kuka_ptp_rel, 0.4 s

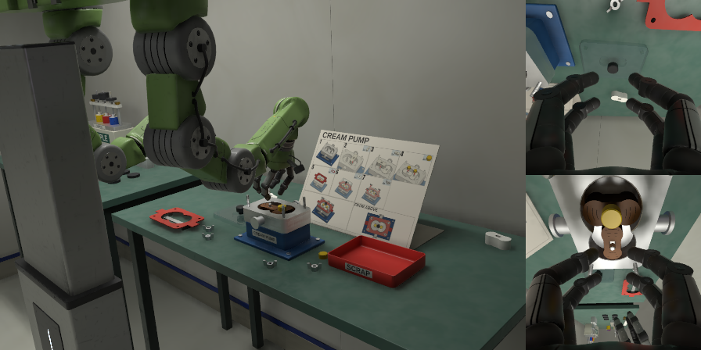R joints -15 -6 50 66 157 128 -24, 491 15 1006, 0 39 -92, -100 0 0, 33, tips 18 -24 146, 18 25 146, -18 24 147, -18 -24 146. L joints 6 -36 62 91 143 117 45, 468 227 1032, 37 0 -93, 1 100 0, 35, tips 19 25 147, 18 -25 147, -18 -25 147, -18 25 147. Torso joints 845. Base. Camera -457 -998 1465, 65 71 -29, 72 -69 -7

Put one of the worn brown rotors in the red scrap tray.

R: PTP_REL {A1 -2.07, A2 1.45, A3 -2.04, A4 -0.64, A5 1.46, A6 -3.08, A7 3.23}
R: GRIP(33.3)
L: GRIP(35.1)
